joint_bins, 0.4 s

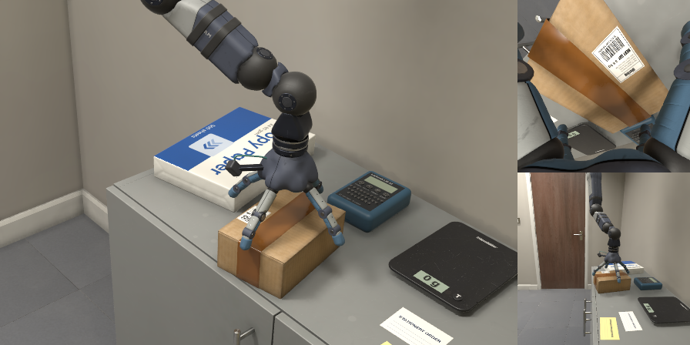R joints -25 4 62 0 -66 -76, 258 120 77, 0 0 -100, -18 98 0, 150, tips 0 -113 127, 113 0 129, 0 113 129, -113 0 129. Torso joints 676. Base. Camera 1007 -700 858, -60 60 -52, 69 73 5

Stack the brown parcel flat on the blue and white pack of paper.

127 133 112 128 139 129 255 128 128 128 128 128 128 128 128 128 128 128 128 128 128 128 128
